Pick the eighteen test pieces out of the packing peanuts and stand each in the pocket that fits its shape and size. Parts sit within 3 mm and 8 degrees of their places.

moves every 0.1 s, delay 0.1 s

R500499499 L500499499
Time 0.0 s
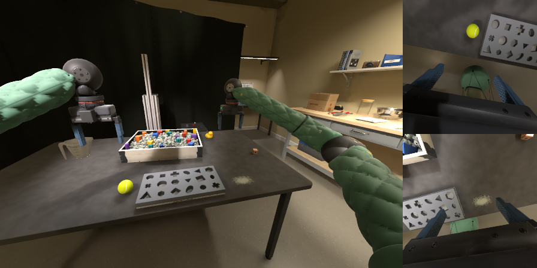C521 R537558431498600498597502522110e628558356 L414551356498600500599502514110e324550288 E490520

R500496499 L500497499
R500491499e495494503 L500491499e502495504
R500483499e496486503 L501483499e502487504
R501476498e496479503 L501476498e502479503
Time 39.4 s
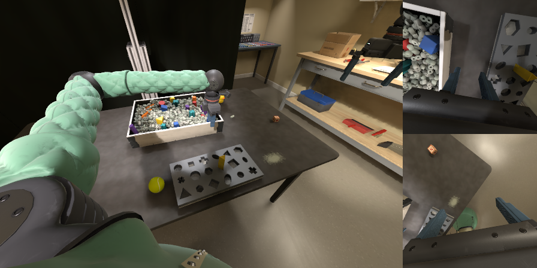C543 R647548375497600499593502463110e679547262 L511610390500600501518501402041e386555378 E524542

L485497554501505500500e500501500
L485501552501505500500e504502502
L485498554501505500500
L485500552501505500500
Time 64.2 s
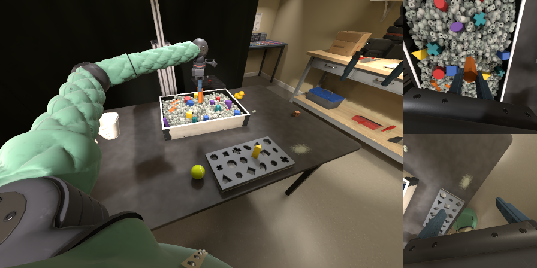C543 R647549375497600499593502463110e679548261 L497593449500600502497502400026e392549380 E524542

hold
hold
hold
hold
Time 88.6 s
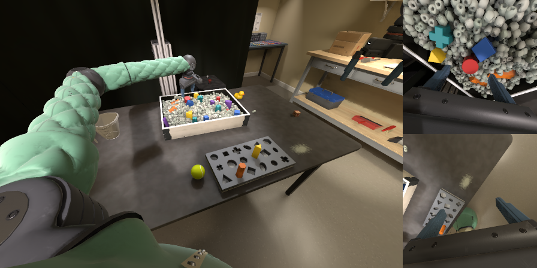C543 R647549375497600499593502463110e679549261 L475612475491597522430510429085e387553377 E524542

hold
hold
hold
hold
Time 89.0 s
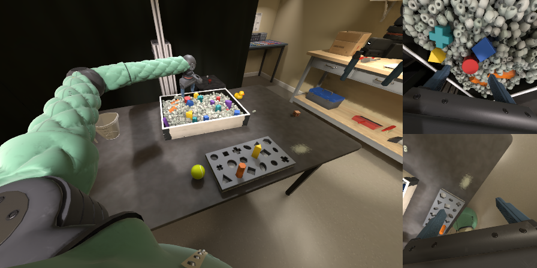C543 R647549375497600499593502463110e679549261 L475612475491597522430510429085e387553377 E524542

hold
hold
hold
hold
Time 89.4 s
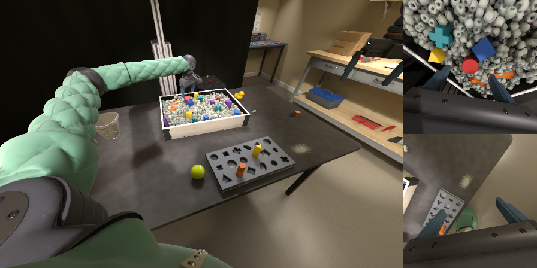C543 R647549375497600499593502463110e679549261 L475612475491597522430510429085e387553377 E524542

hold
hold
hold
hold
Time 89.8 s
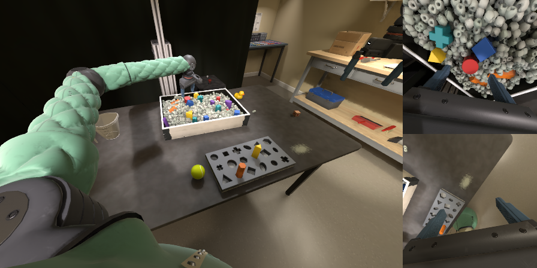C543 R647549375497600499593502463110e679549261 L475612475491597522430510429085e387553377 E524542

hold
hold
hold
hold
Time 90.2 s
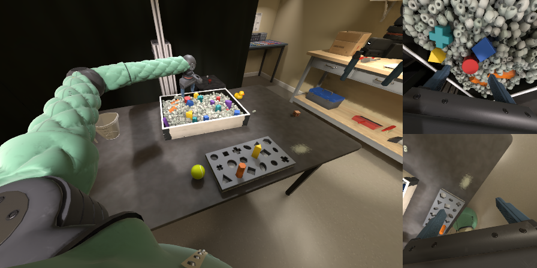C543 R647549375497600499593502463110e679549261 L475612475491597522430510429085e387553377 E524542

hold
hold
hold
hold
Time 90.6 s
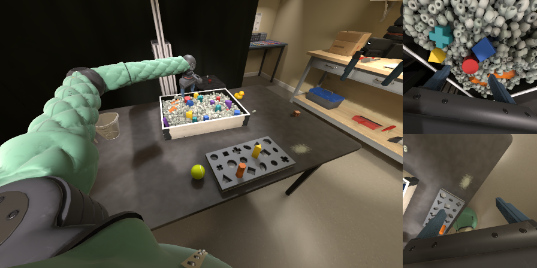C543 R647549375497600499593502463110e679549261 L475612475491597522430510429085e387553377 E524542

hold
hold
hold
hold
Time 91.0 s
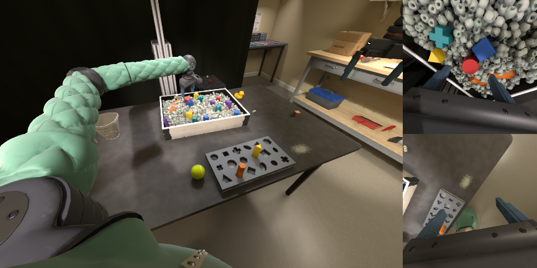C543 R647549375497600499593502463110e679549261 L475612475491597522430510429085e387553377 E524542

hold
hold
hold
hold
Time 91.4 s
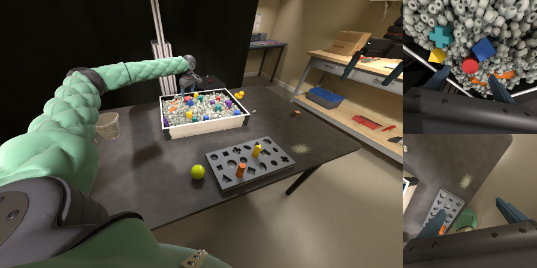C543 R647549375497600499593502463110e679549261 L475612475491597522430510429085e387553377 E524542

hold
hold
hold
hold
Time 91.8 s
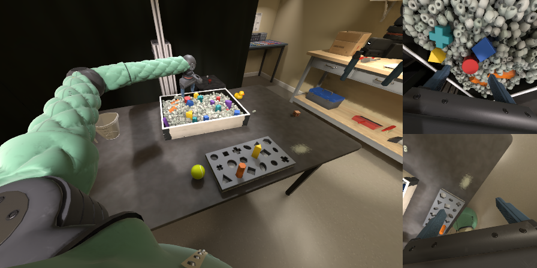C543 R647549375497600499593502463110e679549261 L475612475491597522430510429085e387553377 E524542

hold
hold
hold
hold
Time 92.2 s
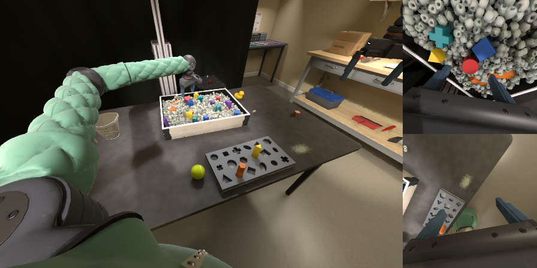C543 R647549375497600499593502463110e679549261 L475612475491597522430510429085e387553377 E524542

L500503500500500500470
L499509501501499500500
L498514502501497500500
L497516502500497500500
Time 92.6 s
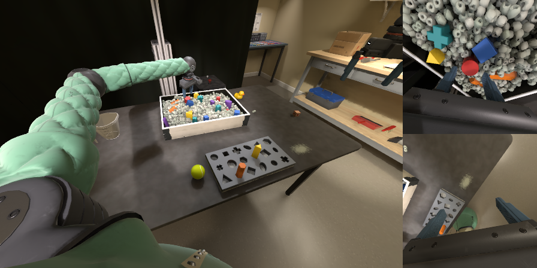C543 R647549375497600499593502463110e679549261 L474615476490597523431510428055e387553378 E524542

L498516502500498500500
L499515502
L499511502
L498508501
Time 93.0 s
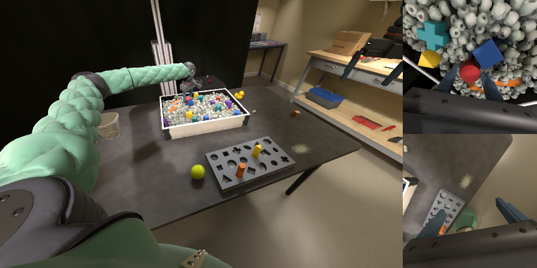C543 R647549375497600499593502463110e679549261 L474622477490597522433510426055e388557378 E524542

L499504500
hold
hold
L500498498500500500466
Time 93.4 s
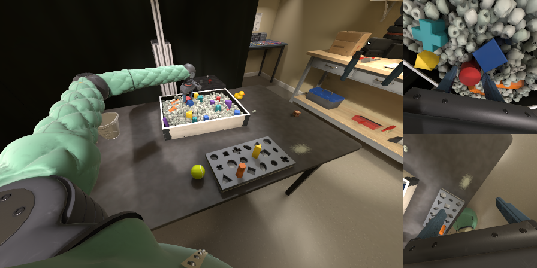C543 R647549375497600499593502463110e679549261 L473624478490597523433510426055e388558378 E524542

hold
hold
L500498499
hold
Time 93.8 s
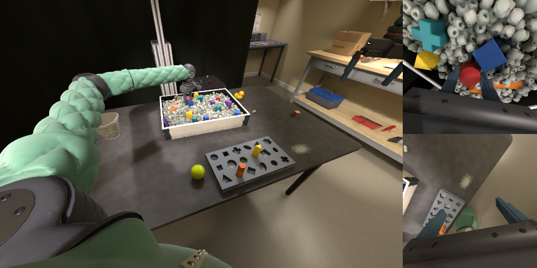C543 R647549375497600499593502463110e679549261 L473624477490597522433510426044e388558378 E524542

hold
hold
hold
hold
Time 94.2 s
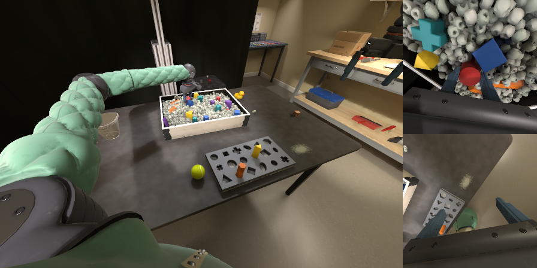C543 R647549375497600499593502463110e679549261 L473624477490597522433510426044e388558378 E524542

L500493499e509499504
L500486499e510495505
L499477499498500499500
L499470500495500497500
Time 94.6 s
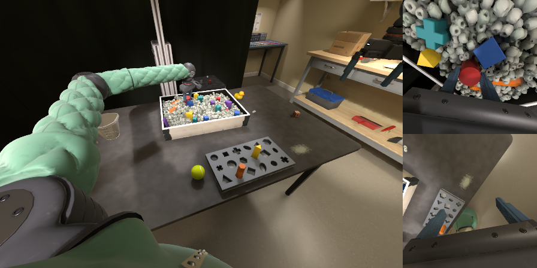C543 R647549375497600499593502463110e679549261 L473622477490597522433510426044e388557378 E524542

L499460503491500495500
L499453505488500494500
L498454505488500494500
L497460505490500495500e523488509
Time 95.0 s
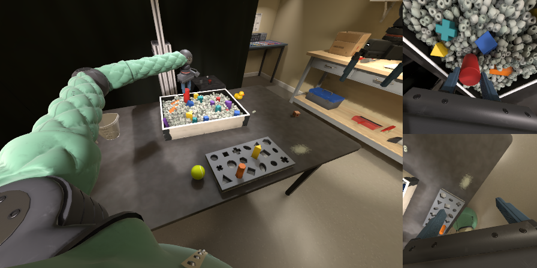C543 R647550375497600499593502463110e679549261 L472606479497600508434504425044e390553379 E524542

L498471503495500497500
L499480501498500499500
L501489499
hold
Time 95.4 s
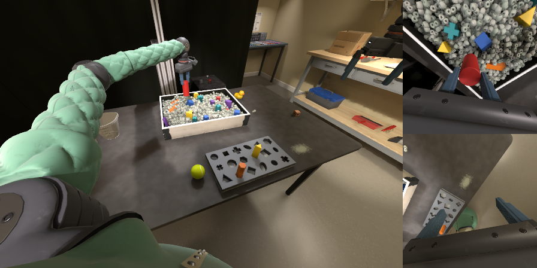C543 R646548374497600499593502463110e679548261 L471595481501600501434501425044e393547380 E524542

hold
hold
hold
L500497498
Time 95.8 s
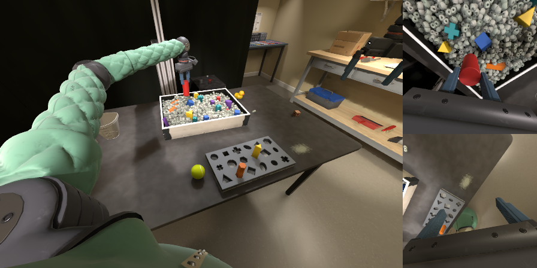C543 R647548375497600499593502463110e679548261 L472595481501600501434501425044e394547380 E524542

hold
hold
hold
hold
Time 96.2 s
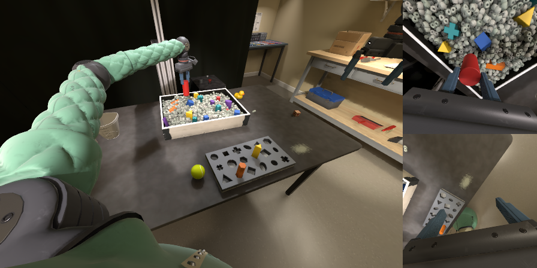C543 R647548374497600499593502463110e679548261 L471594481501600501434501425044e394547380 E524542

hold
hold
hold
hold
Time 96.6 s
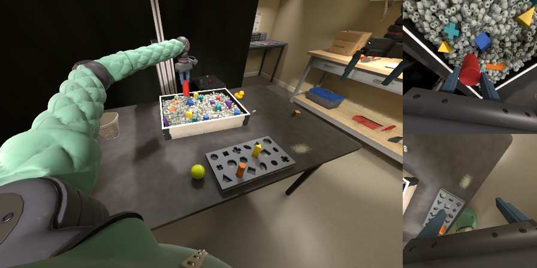C543 R647548374497600499593502463110e679548261 L471594481501600501434501425044e394547380 E524542

hold
hold
hold
hold
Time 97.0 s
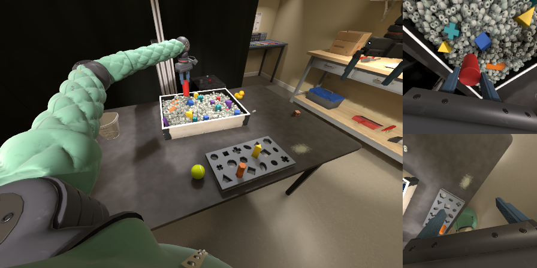C543 R647548374497600499593502463110e679548261 L471594481501600501434501425044e394547380 E524542

hold
hold
hold
hold
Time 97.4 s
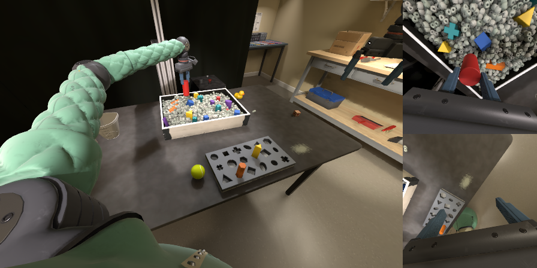C543 R647548374497600499593502463110e679548261 L471594481501600501434501425044e394547380 E524542

hold
hold
hold
hold
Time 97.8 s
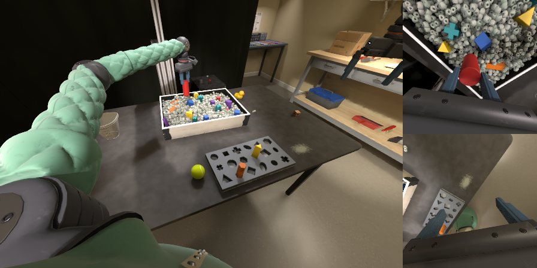C543 R647548374497600499593502463110e679548261 L471594481501600501434501425044e394547380 E524542

hold
hold
hold
hold
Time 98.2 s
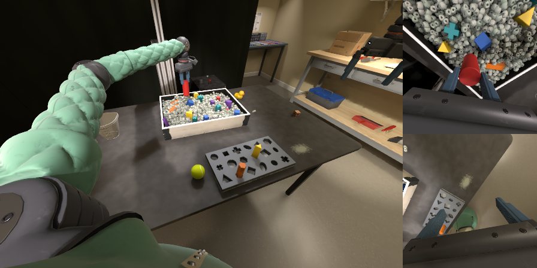C543 R647548374497600499593502463110e679548261 L471594481501600501434501425044e394547380 E524542

hold
hold
hold
hold
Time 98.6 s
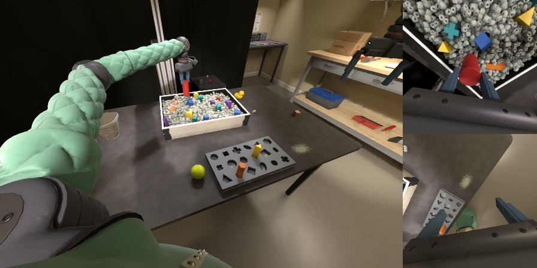C543 R647548374497600499593502463110e679548261 L471594481501600501434501425044e394547380 E524542

hold
hold
hold
hold
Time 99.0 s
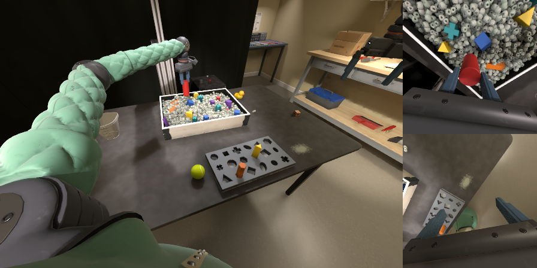C543 R647548374497600499593502463110e679548261 L471594481501600501434501425044e394547380 E524542

hold
hold
hold
hold
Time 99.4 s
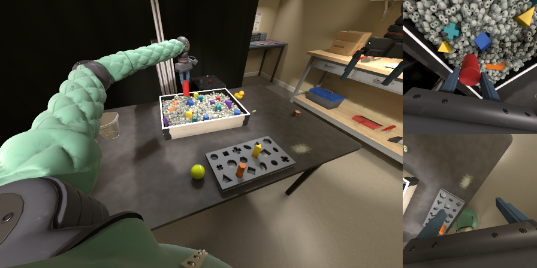C543 R647548374497600499593502463110e679548261 L471594481501600501434501425044e394547380 E524542

hold
hold
hold
hold
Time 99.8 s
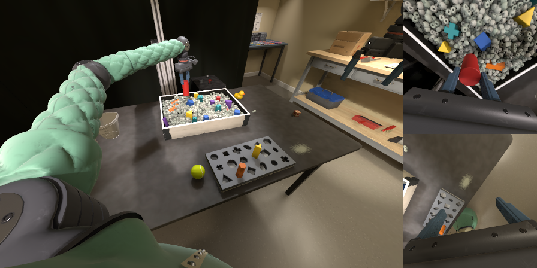C543 R647548374497600499593502463110e679548261 L471594481501600501434501425044e394547380 E524542

hold
hold
hold
hold
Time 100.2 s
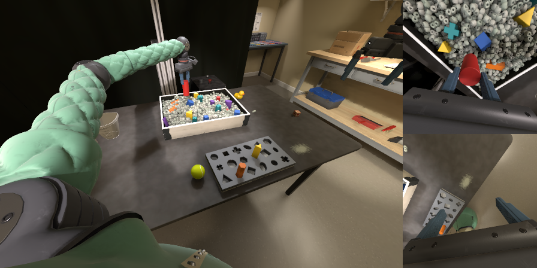C543 R647548374497600499593502463110e679548261 L471594481501600501434501425044e394547380 E524542

hold
hold
hold
hold
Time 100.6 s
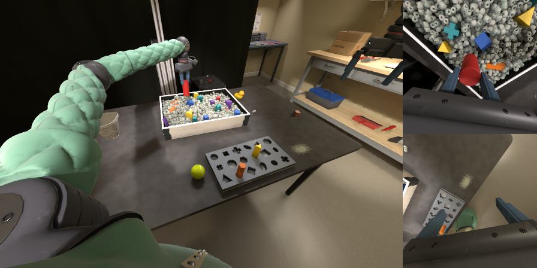C543 R647548374497600499593502463110e679548261 L471594481501600501434501425044e394547380 E524542

hold
hold
hold
hold
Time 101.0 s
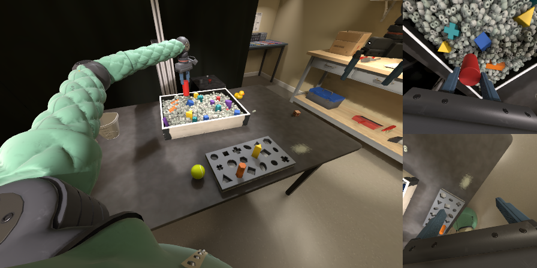C543 R647548374497600499593502463110e679548261 L471594481501600501434501425044e394547380 E524542

hold
hold
hold
hold
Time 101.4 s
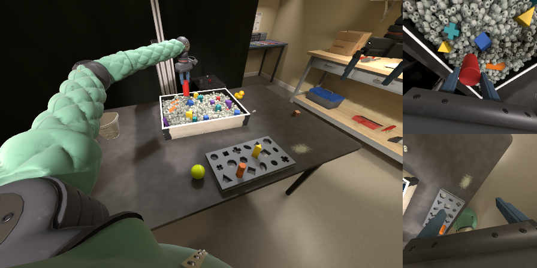C543 R647548374497600499593502463110e679548261 L471594481501600501434501425044e394547380 E524542

hold
hold
hold
hold
